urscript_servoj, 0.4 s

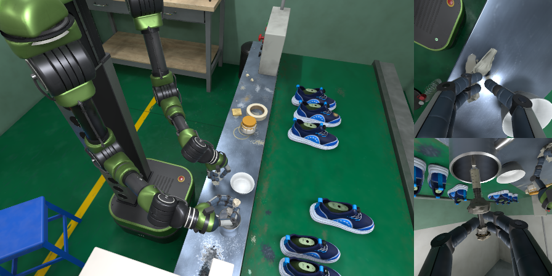R joints 29 -9 113 -131 46 25, 549 -267 929, 61 69 -39, -75 67 0, 7, tips 0 -14 145, 12 8 146, -12 11 147. L joints -50 9 87 -46 -83 -105, 457 -74 768, 11 6 -99, 90 42 12, 4, tips 0 11 145, 12 -10 147, -12 -10 147. Torso joints 606. Camera 573 -612 1680, -19 61 -77, 96 29 -1
servoj([0.4990, -0.1652, 1.9761, -2.2934, 0.8050, 0.4365]) # right
rq_move(241) # right
set_thumb([0.000, -0.014, 0.145]) # right
set_index([0.012, 0.008, 0.146]) # right
set_middle([-0.012, 0.011, 0.147]) # right
servoj([-0.8647, 0.1636, 1.5104, -0.7943, -1.4512, -1.8295]) # left
rq_move(247) # left
set_thumb([0.000, 0.011, 0.145]) # left
set_index([0.012, -0.010, 0.147]) # left
set_middle([-0.012, -0.010, 0.147]) # left
set_torso([0.606])

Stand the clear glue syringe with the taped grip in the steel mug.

servoj([0.4981, -0.1730, 1.8815, -2.2147, 0.7387, 0.3246]) # right
rq_move(255) # right
set_thumb([0.000, -0.007, 0.142]) # right
set_index([0.012, 0.002, 0.144]) # right
set_middle([-0.012, 0.003, 0.144]) # right
servoj([-0.8643, 0.1632, 1.5067, -0.7951, -1.4475, -1.8267]) # left
rq_move(244) # left
set_thumb([0.000, 0.011, 0.146]) # left
set_index([0.012, -0.012, 0.147]) # left
set_middle([-0.012, -0.011, 0.147]) # left
